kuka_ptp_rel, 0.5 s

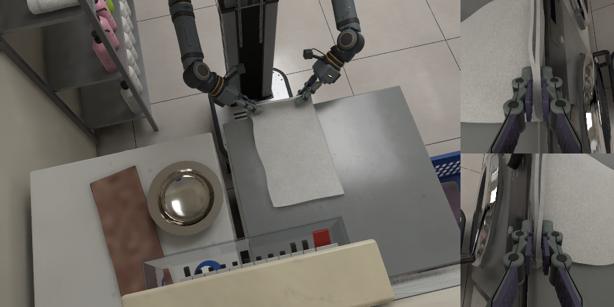R joints -38 2 114 56 -60 57, 295 -64 28, 35 71 -62, 87 0 49, 7. L joints -38 8 114 60 -58 58, 295 83 29, 35 -71 -62, -87 0 -49, 7. Torso joints 855. Camera 867 -201 1196, -35 2 -94, 21 98 -6

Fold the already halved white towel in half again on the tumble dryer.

R: PTP_REL {A1 3.15, A2 1.18, A3 10.60, A4 -5.57, A5 -12.38, A6 17.89}
R: GRIP(4.9)
L: PTP_REL {A1 3.48, A2 3.18, A3 10.42, A4 -4.96, A5 -11.55, A6 19.30}
L: GRIP(4.3)
